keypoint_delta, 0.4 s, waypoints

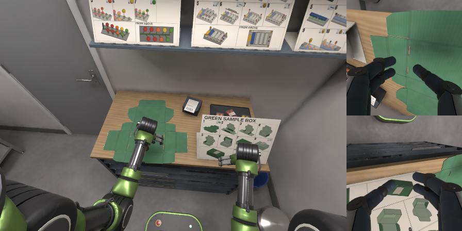R 273 808 289, -37 91 17, -93 -37 -3, 30, tips 0 -24 145, 12 23 146, -12 23 146. L -97 832 425, 38 91 15, -92 37 9, 30, tips 0 24 146, 12 -23 147, -12 -23 147. Base. Head 5 53. Camera 1832, 0 80 60, 100 0 0

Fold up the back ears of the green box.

R503500498503501501495498501t500500500i500500500m500500500 L502499498496501501505498500t500500500i500500500m500500500 B509518500
